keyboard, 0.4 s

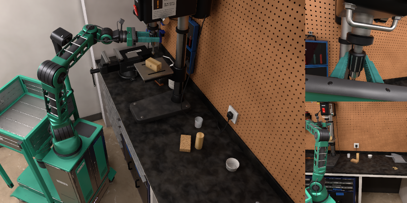R 17 766 1362, 99 9 9, 9 0 -100, 43. Camera 1329, -1 68 74, 100 1 0

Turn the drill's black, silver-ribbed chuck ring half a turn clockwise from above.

> r1 s4 e7 x10
